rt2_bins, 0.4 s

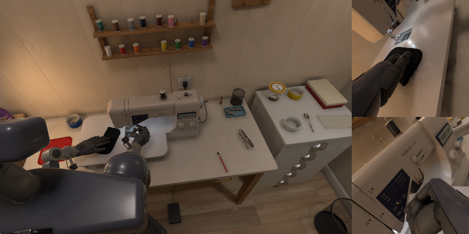R 487 -181 913, 90 35 -25, 36 -93 0, 0, tips 21 44 80, 17 48 125, 6 43 75, -10 40 66, -23 39 60. L 416 74 795, 14 -10 -98, -62 76 -17, 31, tips 56 -104 74, 27 -144 96, 4 -155 100, -18 -145 97, -39 -123 85. Base. Camera -173 -343 1749, 64 -5 -77, -12 -99 -4

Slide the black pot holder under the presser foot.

0 128 128 128 128 128 128 255 128 128 128 128 128 128 128 128 128 128 128 128 128 128 128 127 120 127 129 127 135 181 128 128 128 128 128 128 128 129 128 128 128 128 128 128 128 128 128 128
